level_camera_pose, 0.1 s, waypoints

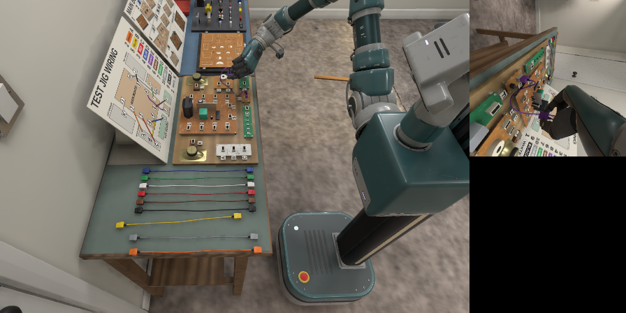R -5 665 826, -83 55 -3, 3 -1 -100, 2, tips 15 34 124, 16 59 125, 7 45 63, -10 42 56, -22 42 51. Base. Camera 1550, 1 82 57, 100 -1 0
R499666457417555497503499400002t500500500i500500500m500500500r500500500l500500500 B500500500

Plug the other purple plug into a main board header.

R496667455417555500499499400000t503527488i506473488m500499500
